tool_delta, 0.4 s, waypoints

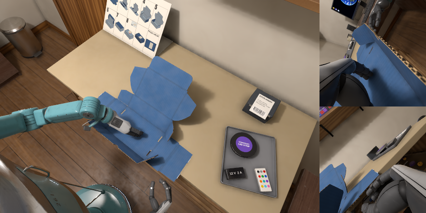R -3 840 106, -24 4 97, 97 0 24, 17, tips 15 30 124, 21 62 126, 4 62 125. L -134 818 342, 22 92 31, -85 3 52, 96, tips 14 12 122, 21 -104 125, 4 -107 125. Base. Camera 833, 1 87 49, 100 -1 0

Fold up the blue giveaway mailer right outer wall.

R489525537496504500489t501510498i500492498m500496499 L506504513498502501492t504494501i502514503m500500500 B500500500
